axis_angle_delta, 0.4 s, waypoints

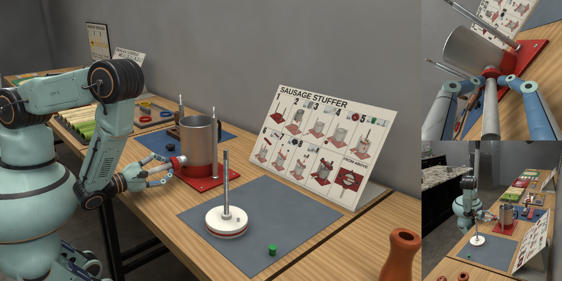R 299 -235 62, 100 -2 0, 0 0 -100, 25, tips 0 -21 146, 18 10 146, -18 10 146. Base. Camera -178 -1087 566, 56 73 -40, 78 -62 -3

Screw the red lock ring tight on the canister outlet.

position: 0.2 0.0 0.1; gripper: 2.7; thumb: 0.0 -0.1 0.1; index: 0.1 0.1 0.0; middle: -0.1 0.1 0.0
base: 0.0 0.0 0.0
